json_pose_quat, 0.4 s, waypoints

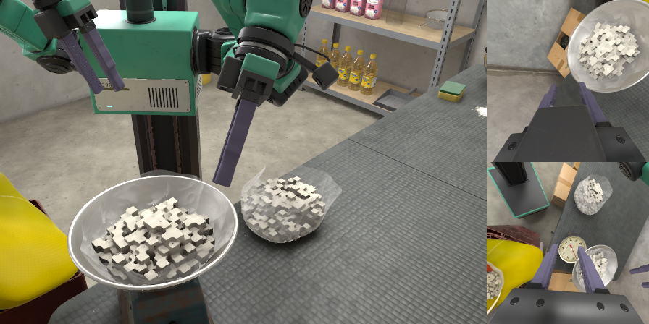R 428 28 356, -2 35 -94, 44 84 31, 40. L 654 230 342, 58 -29 -76, -81 -13 -57, 44. Camera 1081 264 644, -83 -2 -55, -3 100 1
{"right": {"position": [0.428, 0.028, 0.356], "rotation": [0.048, -0.222, -0.959, -0.171], "gripper": 0.040}, "left": {"position": [0.654, 0.230, 0.342], "rotation": [0.105, -0.676, 0.651, -0.330], "gripper": 0.044}}

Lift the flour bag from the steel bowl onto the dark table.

{"right": {"position": [0.463, 0.059, 0.334], "rotation": [0.132, -0.402, -0.866, -0.266]}, "left": {"position": [0.670, 0.204, 0.329], "rotation": [0.107, -0.675, 0.651, -0.330]}}
